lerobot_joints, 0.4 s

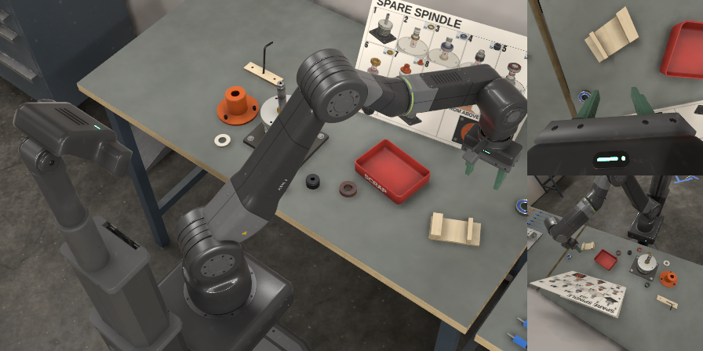R joints 29 47 58 0 75 -29, 569 -353 104, -1 1 -100, 0 100 1, 58. Torso joints 421. Base. Camera -405 -671 1349, 43 45 -78, 64 -77 -9
{"j1.pos": 28.7, "j2.pos": 47.1, "j3.pos": 57.9, "j4.pos": 0.2, "j5.pos": 75.3, "j6.pos": -28.5, "grip.pos": 52, "t1.pos": 421.0, "forward.pos": 0.0, "left.pos": 0.0, "turn_left.pos": 0.0}

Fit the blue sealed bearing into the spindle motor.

{"j1.pos": 32.9, "j2.pos": 60.6, "j3.pos": 37.1, "j4.pos": 0.0, "j5.pos": 82.3, "j6.pos": -32.6, "grip.pos": 52, "t1.pos": 421.1, "forward.pos": 0.0, "left.pos": 0.0, "turn_left.pos": 0.0}
